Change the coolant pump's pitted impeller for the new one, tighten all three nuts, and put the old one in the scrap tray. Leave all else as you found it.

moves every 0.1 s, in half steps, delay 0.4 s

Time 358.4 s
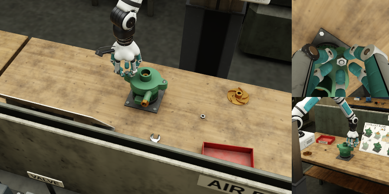C550 R483739485501600500558499582030t500477647i522493646m513519647r487519647l478493647e530599532

R504506504500496500500t500505500i496501501m497496500r503495500l506502500
R503504505500496500500t500505500i495501500m497496500r503495500
R502502504500494500500t500505500i494502500m497495500r503495500l506502500
R501502502500492500500t500505500i494502500m497495500r504496500l505502500
R499502503501486502500t500505500i494502500m497495500r504496500l506502500
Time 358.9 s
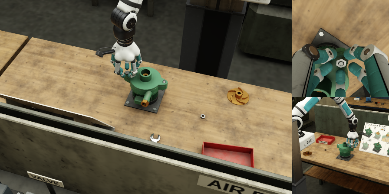C550 R483740486500600500557500582029t500478647i522493647m513518647r487518647l479493647e530599532

R499502503501452502500t500501499i498501499m499498499r502499499l502501499
R500502504500414500500t500504497i494502496m496495496r506495496l507502496
R500502504500396500500t500507496i489502493m493491493r509492493l510505493
R499502503500392500500t500509495i486502492m493488492r509490492l513507492
R501502502500392500500i486500492m495489493r508491493l512507492
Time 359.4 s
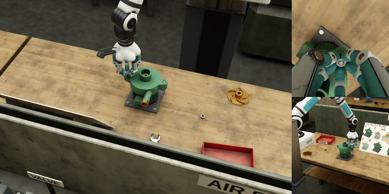C550 R484740486500600500551500586016t500485648i515495648m510513648r490512648l486495648e530599532

R501502502500392500500i486499493m496489494r508492494
R501502502500392500500t500507496
R501502502500392500500i486499493m497489494l511507493
R501502502500392500500
R501502502500392500500
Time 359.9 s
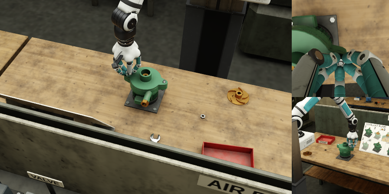C550 R484740486500600500464500593012t500486646i515498646m507512646r491510646l488495647e530599532

R501502502500392500500i486498493m497489494
R503502501500392500500
R503502501500392500500
R503502501502392499500
R503502501502394499500t500504498i491500496m500495498r504496497l507505495
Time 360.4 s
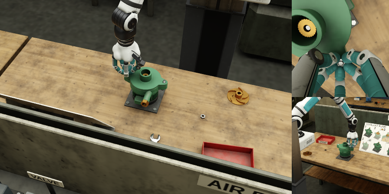C550 R483740486500600500402500520012t500486646i515497646m507512646r492510646l488496646e530599532

R504506503501394497500t500502499i495504497m496497498r503496497l506501497
R504508503499392498500t500503498i494504496m495496497r503495496l507502496
R504508503500392500500t500504498i493504496m495495497r504494496l508502496
R504508503500392500500t500505498i491505495m494494496r505493496l509503495
R504510503500392500500
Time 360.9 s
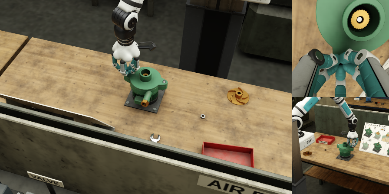C550 R483739486499600500430500429007t500488644i511494645m508508644r494509645l490497645e531599532

R504510503500392500500m494493495r505493495
R502510504502392499500
R501510502502392499500
R501512502500392500500
R501512502500394500500
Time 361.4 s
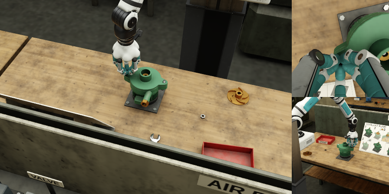C550 R483739486500600499522500402006t500489645i511495645m507509645r494508645l490496645e531599532

R501512502500394500500
R499512503500392500500
R499512503500392500500
R501512502500392500500
R501512502500420500500
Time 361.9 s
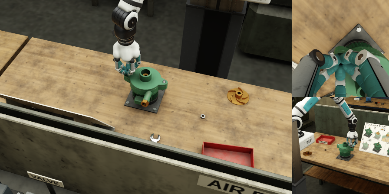C550 R484739486500600500594500465006t500489645i511495645m507509645r494509645l490496645e531599532

R501512502500464500500
R501512502500490500500
hold
hold
R501510502499502498500t500502498i493503496m496494496r504494496l507503496
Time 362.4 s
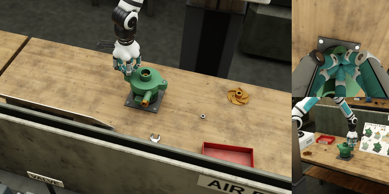C550 R484739486500600500585500553006t500489644i511496645m507509645r494509645l490497645e531599532

Rt500496500i500501499m500500499r500500499l499500499
R501510502500506500500t500491502i507498501m504507501r495507501l492497501
R501508502500512500500t500490502i510498502m506508502r493509502l489497502
R501506502500538500500i511497503m506509503r493509503l491497502
R501502502500576500500i506498501m505508503r496505501
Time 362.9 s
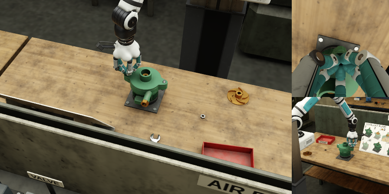C550 R484739486500600500583500556007t500489644i511496645m507509645r494509645l490497645e531599532

R502498504500598500500i501499500m502503501r499501500
R502498504500604500500m500499500
R501498502500606500500m499499500
R501498502500606500500
R501498502500606500500
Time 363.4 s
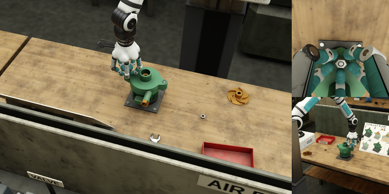C550 R483740486500600500596500528028t500478646i522493647m513518647r487518647l480493647e530599532

R501500502500606500500
R501500502500606500500
R501500502500606500500
R500498500500606500500
R501498502500606500500
